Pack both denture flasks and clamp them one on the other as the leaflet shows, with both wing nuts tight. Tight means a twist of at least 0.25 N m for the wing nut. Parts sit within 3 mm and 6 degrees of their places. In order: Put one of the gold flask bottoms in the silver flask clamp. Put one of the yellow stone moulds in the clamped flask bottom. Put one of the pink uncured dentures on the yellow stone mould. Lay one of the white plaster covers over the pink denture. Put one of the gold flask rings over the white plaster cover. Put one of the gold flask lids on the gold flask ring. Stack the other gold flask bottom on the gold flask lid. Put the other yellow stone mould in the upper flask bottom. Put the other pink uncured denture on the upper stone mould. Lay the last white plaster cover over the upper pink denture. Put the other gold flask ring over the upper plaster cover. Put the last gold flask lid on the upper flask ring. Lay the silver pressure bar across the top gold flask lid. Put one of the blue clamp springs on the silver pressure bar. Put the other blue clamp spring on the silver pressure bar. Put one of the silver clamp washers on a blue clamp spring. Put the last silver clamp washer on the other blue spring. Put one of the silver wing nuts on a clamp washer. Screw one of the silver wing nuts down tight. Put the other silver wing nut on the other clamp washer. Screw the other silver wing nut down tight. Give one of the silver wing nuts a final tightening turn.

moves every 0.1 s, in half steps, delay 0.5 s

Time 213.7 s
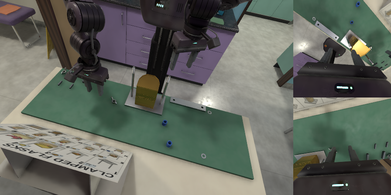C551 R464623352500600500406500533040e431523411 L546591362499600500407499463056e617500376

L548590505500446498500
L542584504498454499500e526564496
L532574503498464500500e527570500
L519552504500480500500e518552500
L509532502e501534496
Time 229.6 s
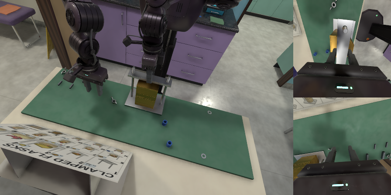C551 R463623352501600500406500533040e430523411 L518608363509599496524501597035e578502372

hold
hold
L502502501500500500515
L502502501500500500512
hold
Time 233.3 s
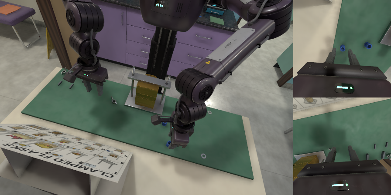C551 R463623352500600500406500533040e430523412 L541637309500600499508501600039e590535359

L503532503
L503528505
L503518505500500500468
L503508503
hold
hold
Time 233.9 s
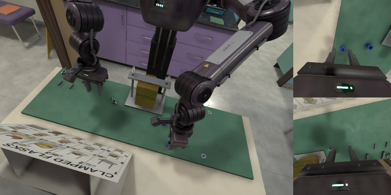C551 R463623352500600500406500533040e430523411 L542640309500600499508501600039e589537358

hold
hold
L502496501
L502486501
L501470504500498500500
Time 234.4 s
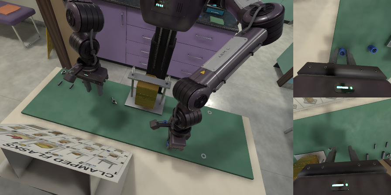C551 R463623352500600500406500533040e430523411 L542645309500600499508501600019e589540358

L500444510500496500500
L499422521500492500500
L497412548502478500500
L493412574502464500500
L490416585500458500500
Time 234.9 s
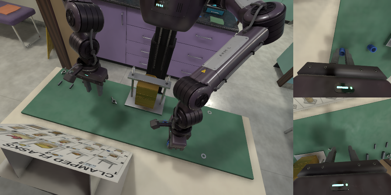C551 R463623352500600500406500533040e430523411 L542643309500600499508501600018e589540358

L489418589500456500500e529448516
L489420591502454500500e516430523
L488420594502454500500e509426529
L488420594502454500500e506428532
L487422592502454500500e504436532
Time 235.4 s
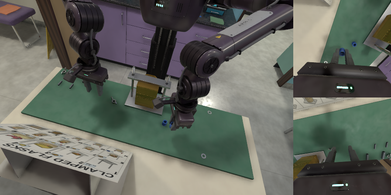C551 R463623352500600500406500533040e430523412 L540622321500600499487501599018e598528360

L489430583502458500500e502444533
L494442567502466500500e500458527
L496470544502478500500
L498500525502488500500
L498514511
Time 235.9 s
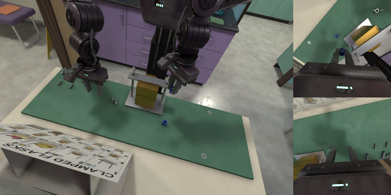C551 R463623352501600500406500533040e430523411 L537599346500600499446501584018e605510367

L499516504
L500512502
L503506503
L503504503
hold
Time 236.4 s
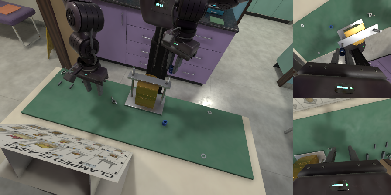C551 R463623352500600500406500533040e431523411 L536591359501600500428501570018e607501372

L502500501
hold
hold
hold
L502502501
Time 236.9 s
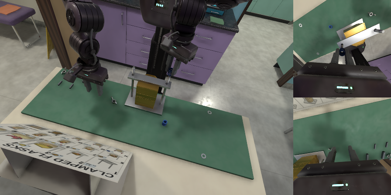C551 R463623352500600500406500533040e430523411 L535594359500600500428501570018e606502371

L502506501
L502508501
L502510501
L500510502
L500510502
L500508502
L501508504
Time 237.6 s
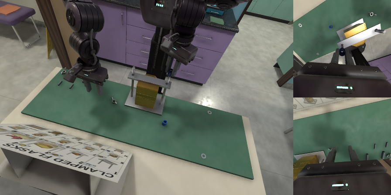C551 R463623352500600500406500533040e430523411 L536595358501600500428501570018e606503371

L501510504
L502510501
L502510501
L502508501
L502508501
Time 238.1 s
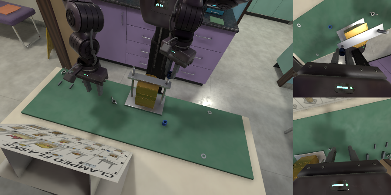C551 R463623352500600500406500533040e430523411 L536598358501600500428501570018e606504370

L500510502
L500510502
L500510502
L500510502
L500510502
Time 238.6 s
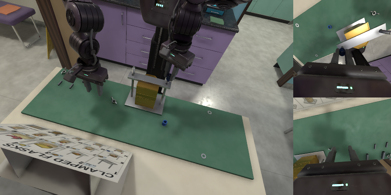C551 R463623352500600500406500533040e430523411 L536601358501600500428501570018e605506369

L502510501
L502508501
L500508502
L500510502
L500508502
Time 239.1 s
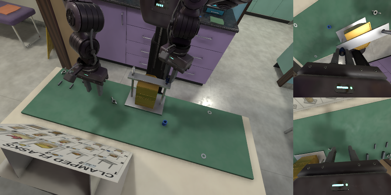C551 R463623352500600500406500533040e431523411 L536604358501600500428501570018e605507368

hold
hold
L500498502
hold
hold
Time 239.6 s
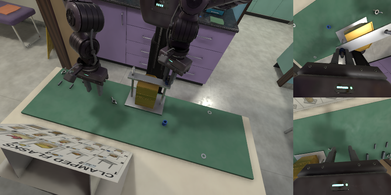C551 R463623352500600500406500533040e431523411 L536607358501600500428501570018e604509367

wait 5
L500498502500500500515
L500498502500500500514
hold
hold
hold
hold
L503496503
L503484503
R504498501 L504466501
R516498500 L506434501
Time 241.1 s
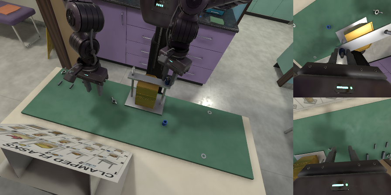C551 R463623352500600500406500533040e431523411 L535606358501600500428501570032e604509367

R532500496 L521416501500498500508e526456533
R559504488 L561438498500496502500e558468537
R584506482 L601478494500494500500e588498532
R605510476 L613528491500492500500e590526521
R617512474 L607566491500492500500e579544514
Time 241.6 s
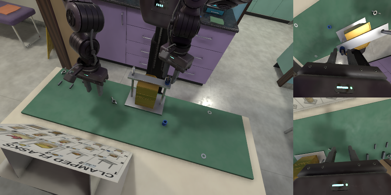C551 R464623351500600500406500533040e431523411 L536601358501600500428500570032e605507368

R617512474 L598586495500492500500e566554511
R615510474 L590590497500492500500e563556514
R613508475 L586592498500492500500e557560515
R616508476 L584592498500492498500e560574516
R618510476 L586594498500494498500e557586521
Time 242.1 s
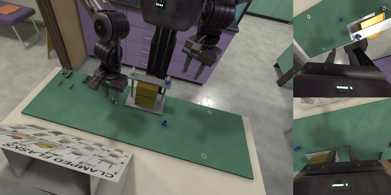C551 R485625346500600500406500533040e441524401 L557595356500600499425500566040e624504377

R613512475 L583594496500494500500e553582530
R598518480 L571586497498494500500e543574533
R575522486 L555576499498494499500e528562524
R540524494 L531556501e510540508
R512524499 L509534502
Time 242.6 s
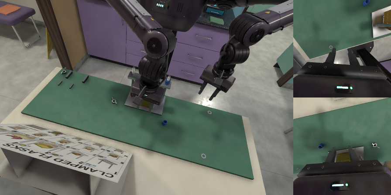C551 R518628338500600501406500533040e467530389 L582621354500600500420500560040e643521382

R499520502
R497512503 L496500501
R501504504
hold
hold
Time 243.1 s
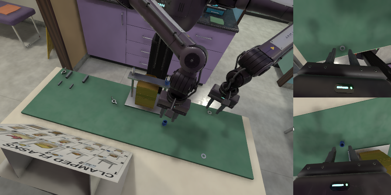C551 R539634333500600501406500533040e492537386 L598643353500600500418500557040e653539389

L499498502
hold
hold
hold
hold
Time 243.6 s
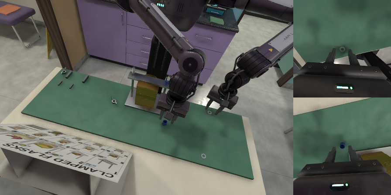C551 R539637333500600500406500533040e493540386 L598644353500600500418500557040e653540389

R497498505 L497498503
hold
L497498503
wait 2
R497500505 L499498502
R497506505
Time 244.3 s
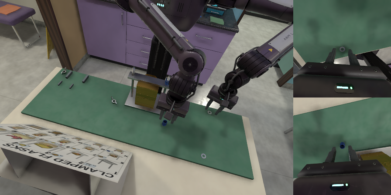C551 R539637333500600500406500533040e493539386 L598644353500600500418500557040e653540389

R497514505
R499526504
R497532505
R497526505
R499518504500500500468
R499508502
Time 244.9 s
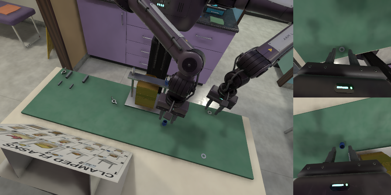C551 R539637333500600500406500533040e493540386 L597643353500600500418500557040e653540388

hold
hold
hold
hold
R497496505
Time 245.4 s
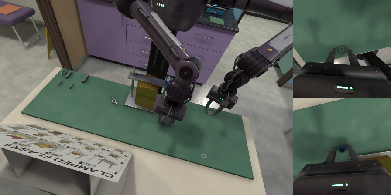C551 R539645333500600501406500533040e495545386 L597643353500600500418500557040e653540388

R497484505
R497466503
R497436503
R494410508
R480394519
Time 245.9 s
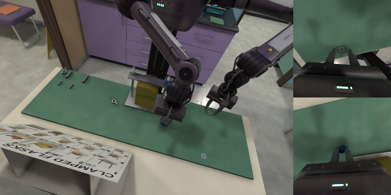C551 R539645333500600500406500533018e495545386 L597643353500600500418500557040e653540388

R463388534e440426508
R446396548e427414520
R433408562e421410531
R428412567e419418540
R428414567e424422551
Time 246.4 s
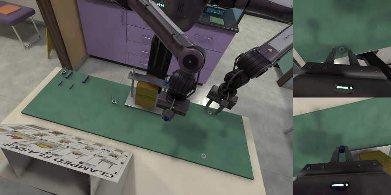C551 R538632334500600500406500533018e491536386 L597644353500600500418500557040e653540388

R424420568e428428561
R422428570e425446564
R424450570e426466561
R429476565e440470560
R451500545e464484540
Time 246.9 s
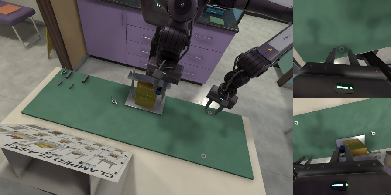C551 R524604347500600499406501533018e468513393 L597643353500600500418500557040e653540389

R477516522e484502510
R492522508e495508495
R497520503
R499514502
R499508504
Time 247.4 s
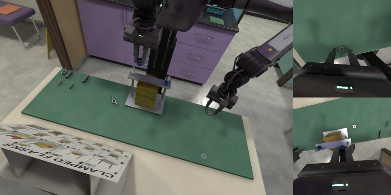C551 R504588365500600500406501533018e448498412 L597643353500600500418500557040e653540389

hold
hold
R499500502
hold
hold
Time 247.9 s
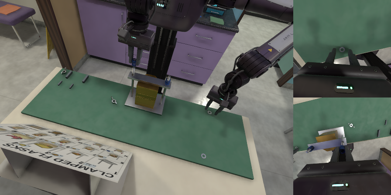C551 R501593367500600501406500533018e445499412 L598644353500600500418500557040e653540389

hold
hold
R499504504
R497508503
R497510503
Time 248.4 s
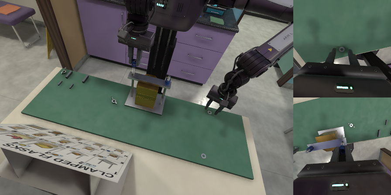C551 R501594367500600500406500533018e445500412 L597643353500600500418500557040e653540389

R499510502
R499510504
R499510504
R499510502
R499508502
R499508502
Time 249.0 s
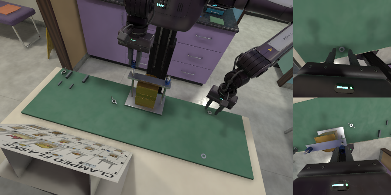C551 R501596367500600501406500533018e445501412 L597643353500600500418500557040e653540389

R497510503
R497510503
R499510502
R499510504
R499510504
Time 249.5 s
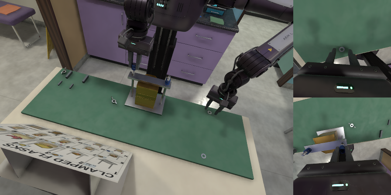C551 R501599367500600500406500533018e445502410 L597643353500600500418500557040e653540389

R499508502
R499508502
R499510502
R499510502
R499508502
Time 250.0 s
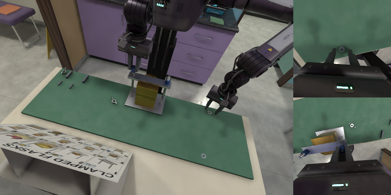C551 R501602368500600501406500533018e445504409 L597643353500600500418500557040e653540389

R499508502
R499510502
R499510502
hold
hold
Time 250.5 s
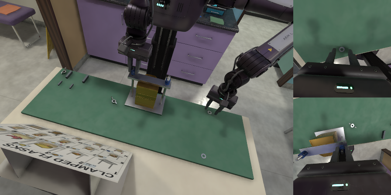C551 R501605368500600501406500533018e445505408 L597643353500600500418500557040e653540389

L499500502
L500504502
L503506503
L501508504
L499508502
L498506500
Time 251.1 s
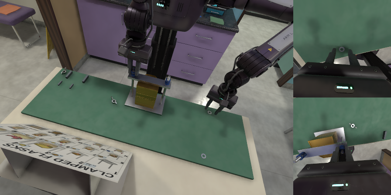C551 R501606367500600500406500533018e445506407 L597643353500600500418500557040e653540389

L499506502
L499508502e500510498
L499508502e501512498
L500506502
R499500502 L499498502
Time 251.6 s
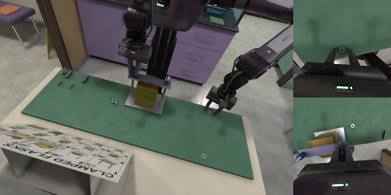C551 R501606367500600500406500533018e445506407 L598646353500600500418500557040e653541388

hold
hold
hold
hold
hold
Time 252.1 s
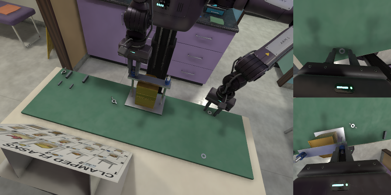C551 R501606367500600500406500533018e445506407 L598647353500600500418500557040e653543388

L500498500500500500468
hold
L499498502
hold
hold
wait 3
